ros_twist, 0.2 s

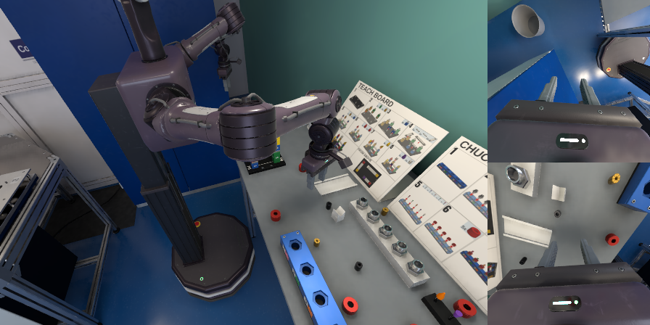R 474 -316 126, 0 1 -100, -91 -42 0, 46. L 323 533 143, -1 0 -100, -43 -90 0, 46. Base. Camera 180 -795 707, 10 74 -66, 97 -22 -11

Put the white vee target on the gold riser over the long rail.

right_twist: {linear: {x: 0.115, y: -0.179, z: -0.029}, angular: {x: -0.02, y: -0.01, z: -0.66}}
right_gripper: {position: 0.046}
left_twist: {linear: {x: 0.000, y: 0.000, z: 0.000}, angular: {x: 0.00, y: 0.00, z: 0.00}}
left_gripper: {position: 0.046}
cmd_vel: {linear: {x: 0.000, y: 0.000}, angular: {z: 0.00}}
